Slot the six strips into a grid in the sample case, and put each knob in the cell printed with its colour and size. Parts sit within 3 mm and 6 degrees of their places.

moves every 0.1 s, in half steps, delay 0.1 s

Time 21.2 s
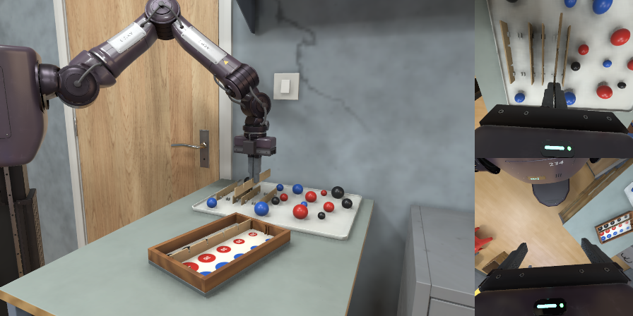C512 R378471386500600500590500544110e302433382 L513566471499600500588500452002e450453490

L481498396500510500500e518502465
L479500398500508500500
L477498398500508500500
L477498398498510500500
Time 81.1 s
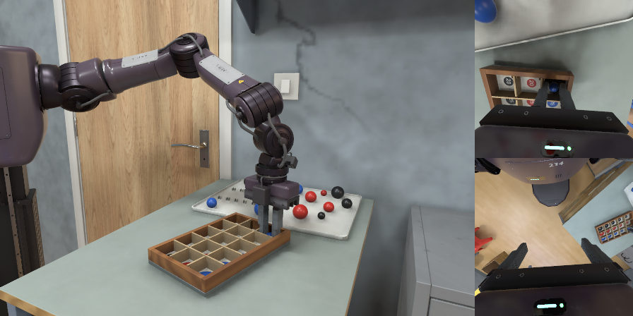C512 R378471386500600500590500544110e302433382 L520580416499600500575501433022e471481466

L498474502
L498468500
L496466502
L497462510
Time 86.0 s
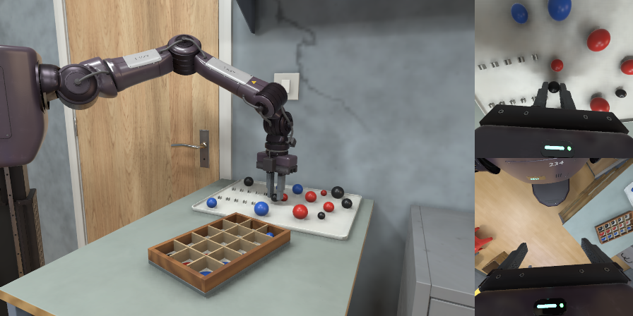C512 R378471386500600500590500544110e302433382 L529577478499600500575501433022e461475496

L471448460
L455460433
L445476420
L444490414
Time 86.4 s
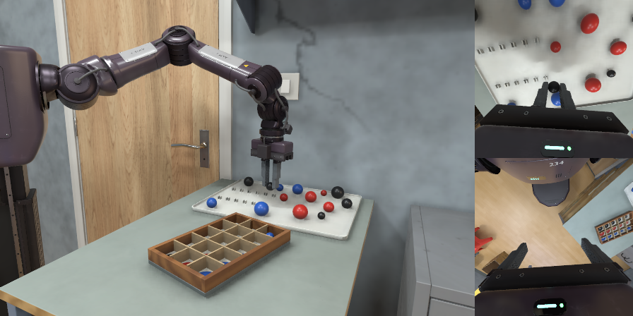C512 R378471386500600500590500544110e302433382 L522567466499600500575501433022e458470497

L442498414
L442500416
L444498416
L446498416e518510477
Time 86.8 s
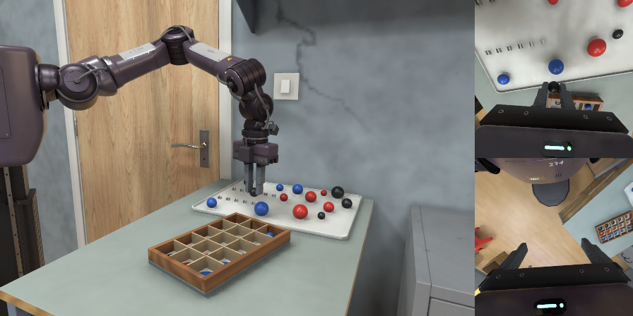C512 R378471386500600500590500544110e302433382 L508566445499600500575501433022e460472496

L446500418e518502469
L449502426e518506469
L458504441e516506471
L467508456e512498471
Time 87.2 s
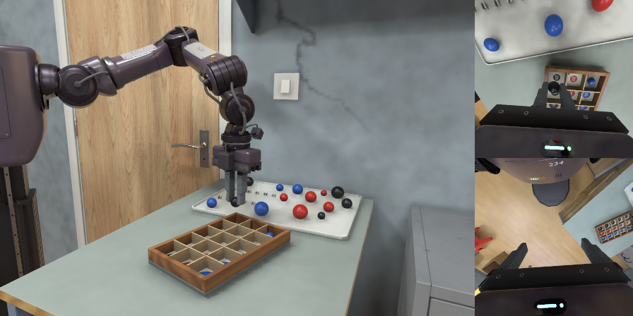C512 R378471386500600500590500544110e302433382 L498567429499600500575501433022e463473490

L476512468e510500477
L483514479e509506483
L489512487
L492508495
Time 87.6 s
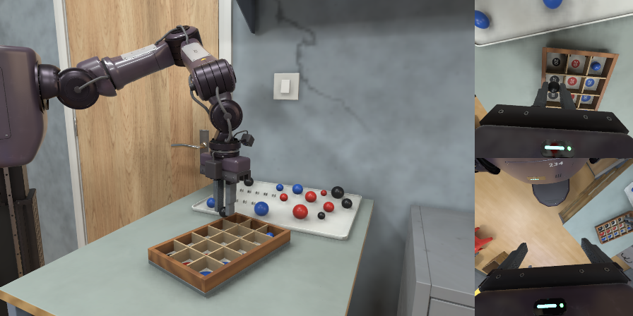C512 R378471386500600500590500544110e302433382 L494570423499600500575501433022e465473486

hold
hold
L498498502
hold
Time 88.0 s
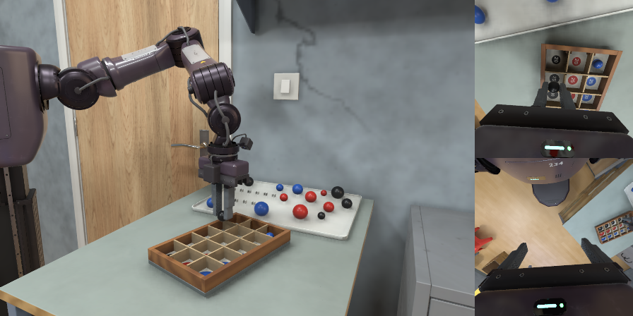C512 R378471386500600500590500544110e302433382 L494571423499600500575501433022e465474486

L498500502
L498506502
L496514502500498498500
L496514502
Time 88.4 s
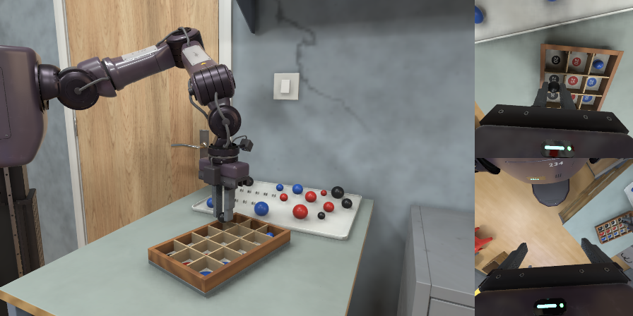C512 R378471386500600500590500544110e302433382 L494574423499600500575501434022e466475485

L498512502
L498508502
L498504502
hold
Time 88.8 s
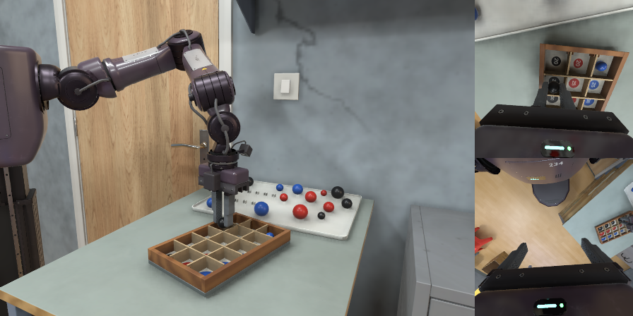C512 R378471386500600500590500544110e302433382 L494575423499600500575501434022e466476485

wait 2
L496500502
L496504502
L496508502
L498510502
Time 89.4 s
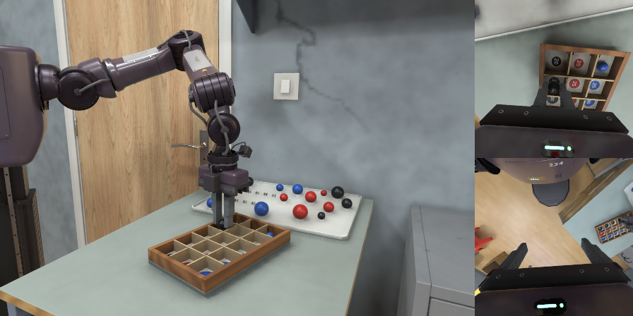C512 R378471386500600500590500544110e302433382 L494577423499600500575501434022e467476485

hold
hold
hold
L496498504500500500514
L496498502500500500503
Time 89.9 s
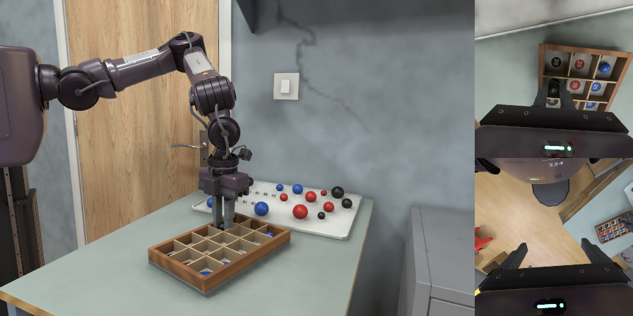C512 R378471386500600500590500544110e302433382 L494578423499600500575501434022e467477485

hold
hold
hold
hold
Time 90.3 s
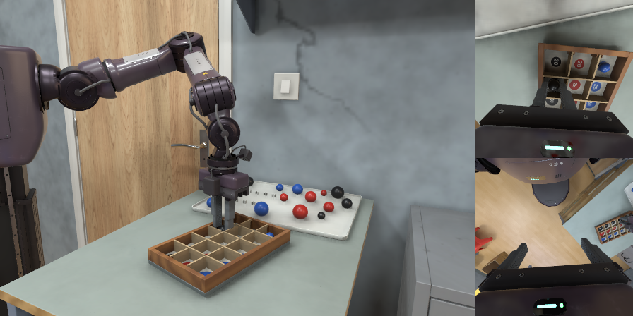C512 R378471386500600500590500544110e302433382 L494578423499600500575500434025e467477485

hold
hold
L496498504500500500496
hold
hold
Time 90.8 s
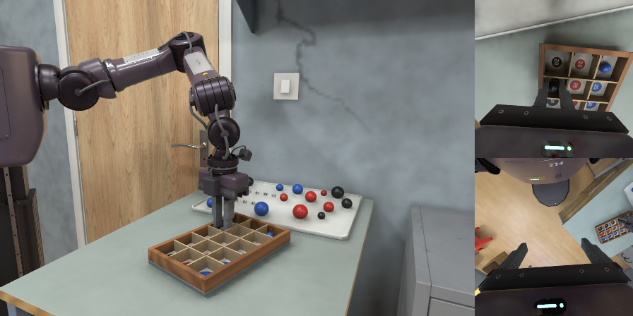C512 R378471386500600500590500544110e302433382 L494578423499600500575501434021e467477485

hold
L498486502
L498472502
L501462508
L507460519500500500516
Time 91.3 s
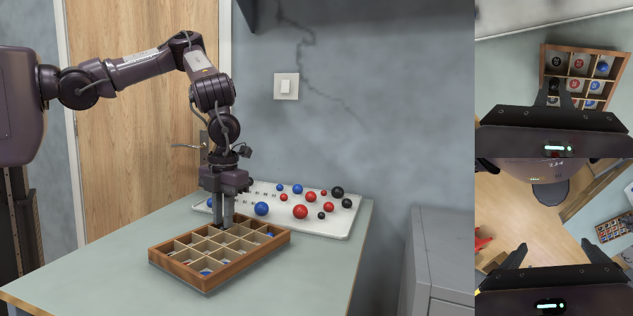C512 R378471386500600500590500544110e302433382 L494574423499600500575501434021e465475486

L519462537
L536468561
L547480577
L552492586
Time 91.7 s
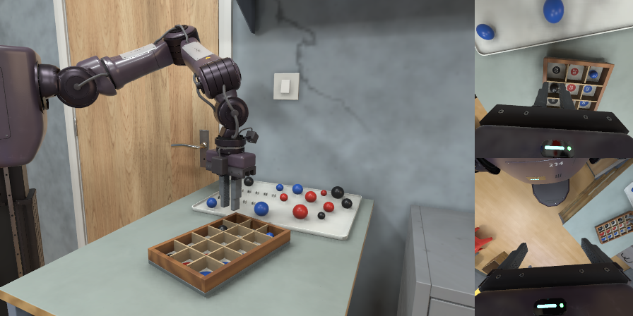C512 R378471386500600501590499544110e302433382 L502567435499600500575500434037e461470492

L554498590
L556498590
L556498588
L554498588
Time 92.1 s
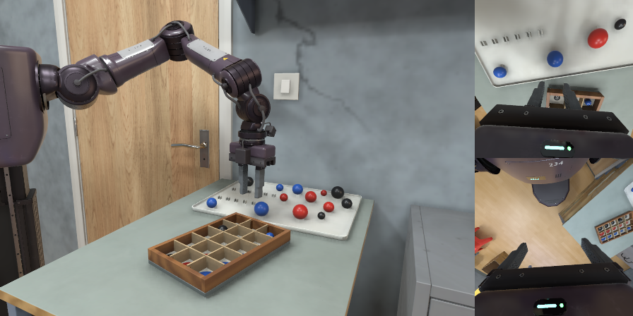C512 R378471386500600500590500544110e302433382 L514567452499600500575501434037e458468495

L554498588
L554498586
L549500582
L545502573
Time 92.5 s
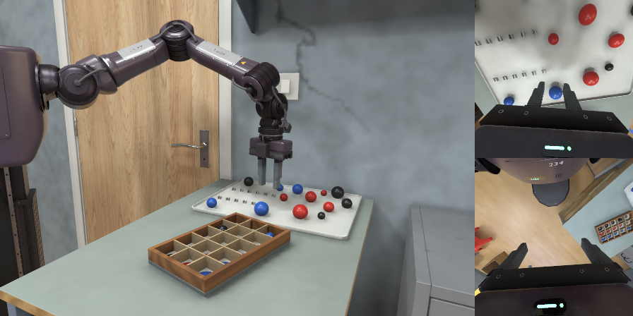C512 R378471386500600500590499544110e302433382 L527567472499600500575501434037e459469494

L538506561
L527510548
L518514533
L511516521
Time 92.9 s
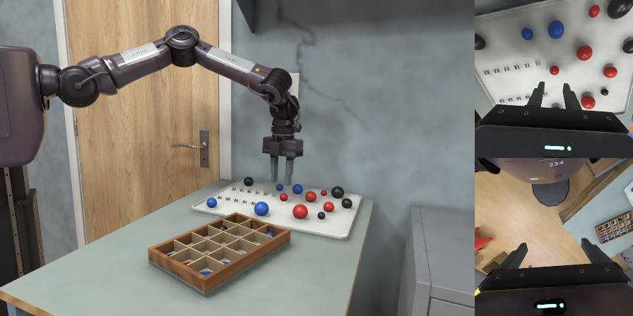C512 R378471386500600500590500544110e302433382 L535569484499600500575501434037e463473491

L503514512
L498510506
hold
hold
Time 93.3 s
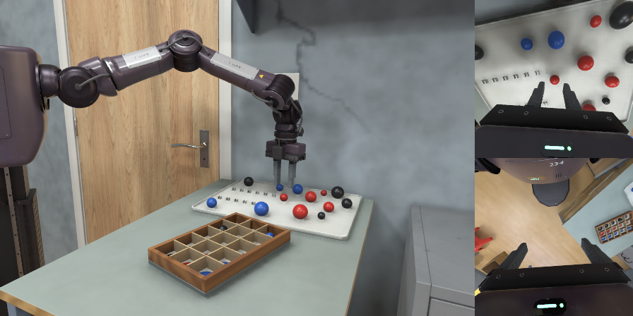C512 R378471386500600500590500544110e302433382 L537572486499600500575501434037e464475491

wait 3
L496498500
hold
hold
L498508500
L500520500
